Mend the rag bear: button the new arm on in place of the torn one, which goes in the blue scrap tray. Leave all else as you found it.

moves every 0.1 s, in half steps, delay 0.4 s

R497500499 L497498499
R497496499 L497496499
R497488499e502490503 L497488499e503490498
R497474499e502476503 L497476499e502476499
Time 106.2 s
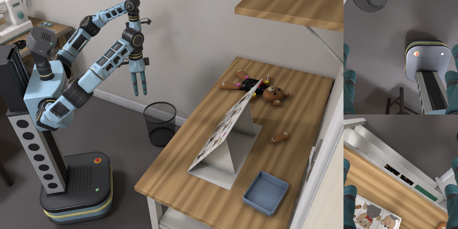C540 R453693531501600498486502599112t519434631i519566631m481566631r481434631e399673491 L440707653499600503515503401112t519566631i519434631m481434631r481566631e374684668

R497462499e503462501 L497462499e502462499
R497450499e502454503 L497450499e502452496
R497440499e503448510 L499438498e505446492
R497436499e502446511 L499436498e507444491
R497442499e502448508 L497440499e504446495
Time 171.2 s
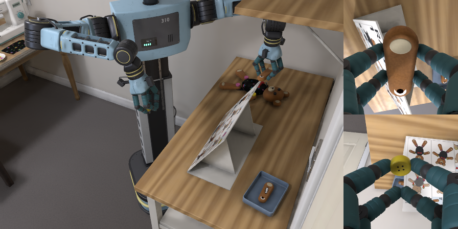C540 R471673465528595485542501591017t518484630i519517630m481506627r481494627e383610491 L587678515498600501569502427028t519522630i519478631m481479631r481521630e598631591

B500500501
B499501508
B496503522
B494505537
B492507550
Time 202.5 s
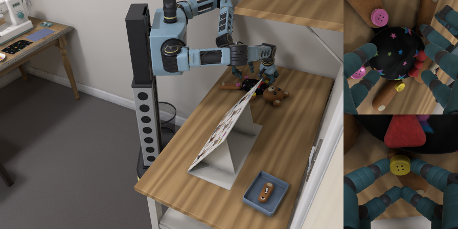C540 R621748607523595521430501572017t518483630i519516630m481506627r481494626e560669544 L591735607555583491581444484053t519535631i519465631m481466631r481534631e563658683

Ri501479490
Ri501479490
R497496499i501479490
Ri501479490
Ri501479490
R497496499i501479491
Ri501479491
R497494499
hold
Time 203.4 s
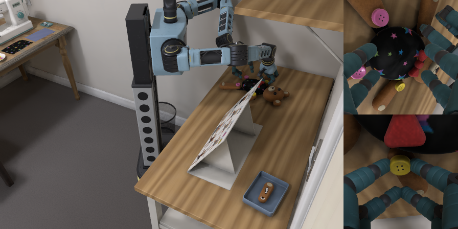C540 R621748607524595521430501572017t518483630i519516630m481506627r481494626e560669543 L591735608555583491581444484053t519535631i519465631m481466631r481534631e563658683

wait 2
R497500499i501479491m500492496r500508496
hold
R497502499
R497502499
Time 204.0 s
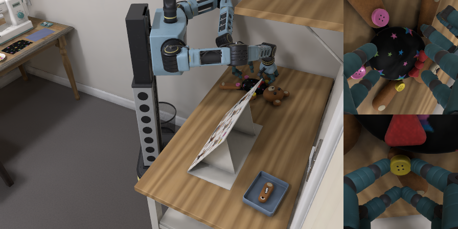C540 R621747607524595521430501572017t518483630i519517630m481506627r481494626e560668543 L591735607555583491581444484053t519535631i519465631m481466631r481534631e563658683

R497502499
R497502499
R497502499
hold
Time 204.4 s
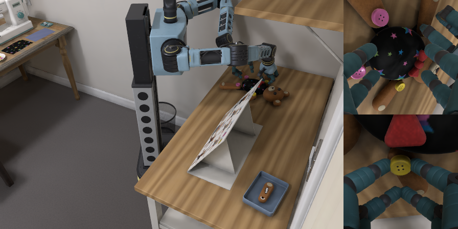C540 R621748607524595521430501572017t518483630i519517630m481506627r481494627e560669543 L591735608555583491581444484053t519535631i519465631m481466631r481534631e563658683

R499504498
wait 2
Rt500510497i501484494m500494497r500506497
Rt500503499i500495498m500498499r500502499
Rt500499500i500501500m500501500r500499500
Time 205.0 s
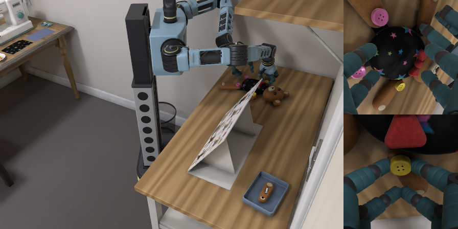C540 R621748607524595521430501572017t518483630i519517630m481506627r481494627e560669544 L591735608555583491581444484053t519535631i519465631m481466631r481534631e563658683

Rt500497500i500503500m500503500r500497500
Rt500495500i500504500m500505500r500495500
R497502499t500488501i500512501m500516503r500485503
Rt501488501i500514501m500517504r500483504
Rt501494500i500510501m500515503r500485503
Ri500502500
Ri500498500m500505501r500495501
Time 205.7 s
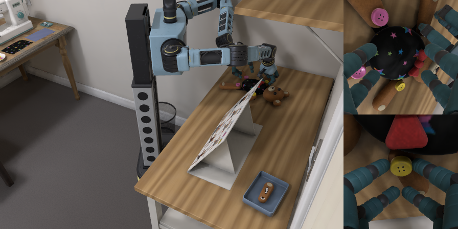C540 R621749607523595521430501572029t518477631i519522630m481512627r481488627e560670544 L591735608555583491581444484053t519535631i519465631m481466631r481534631e563658683

Rt500501500
hold
Rr500499500
hold
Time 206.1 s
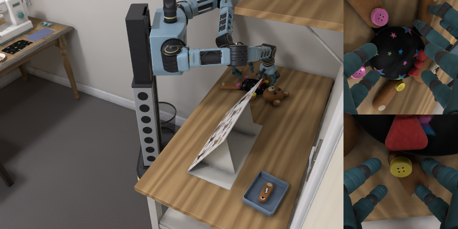C540 R621749607524595521430501572042t519471631i519530631m481527631r481473631e560669543 L591735608555583491581444484053t519535631i519465631m481466631r481534631e563658683

hold
R497486499 L495490499
R497472499 L491482496
R497456499 L487474494
R497448499 L485468490
R497442499 L482462490
R495438499 L480458489e495474491
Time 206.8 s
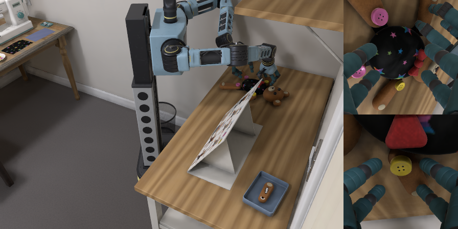C540 R621747607524595521430501572041t519472631i519529631m481528631r481472631e560668543 L591733607555583491581444484053t519535631i519465631m481466631r481534631e562658683

R488434495 L480454489
R481432491 L480452489
R472434484 L480454489
R467438480 L480456489
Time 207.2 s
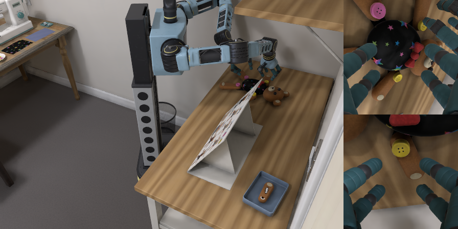C540 R621737607524595521430501572041t519472631i519529631m481528631r481472631e560663541 L588727606555583491581444484053t519535631i519465631m481466631r481534631e562654683

R462444478 L481460491
R462450478 L482462490
R464458479 L483468491
R471466482 L487474494
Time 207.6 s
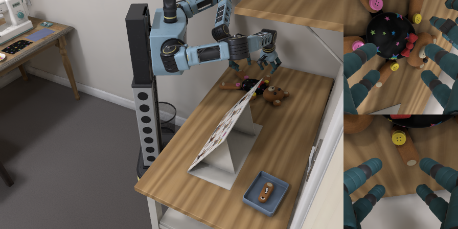C540 R617725605524595521430501572041t519472631i519529631m481528631r481472631e558655536 L585719604555583491581444484053t519535631i519465631m481466631r481534631e561650682

R480480489 L492484495
hold
R496498498 L498498501
hold
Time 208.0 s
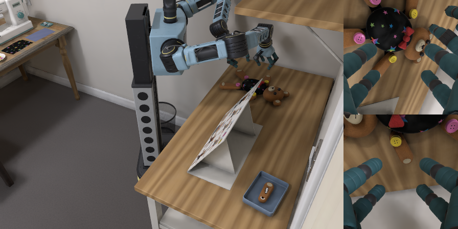C540 R611717601524595521430501572041t519472631i519529631m481528631r481472631e555650529 L582713602555583491581444484053t519535631i519465631m481466631r481534631e560647681

hold
hold
hold
hold
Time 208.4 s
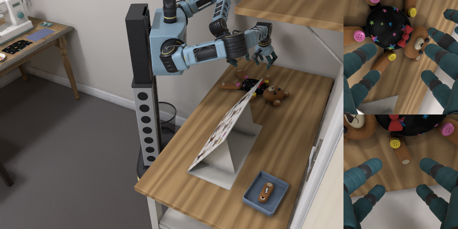C540 R610716600524595521430501572041t519472631i519529631m481528631r481472631e554649528 L582712602555583491581444484053t519535631i519465631m481466631r481534631e560647681

hold
hold
hold
hold
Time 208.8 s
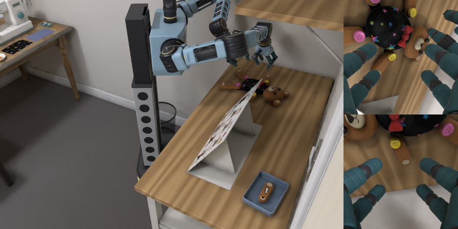C540 R610716600524595521430501572041t519472631i519529631m481528631r481472631e554649528 L582712602555583491581444484053t519535631i519465631m481466631r481534631e560647681

hold
hold
hold
hold
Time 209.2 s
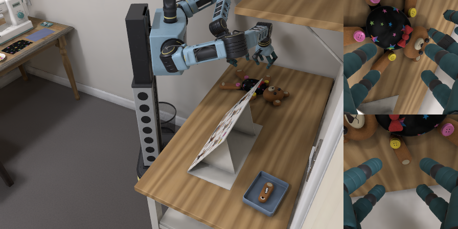C540 R610716600524595521430501572041t519472631i519529631m481528631r481472631e554649528 L582712602555583491581444484053t519535631i519465631m481466631r481534631e560647681

done
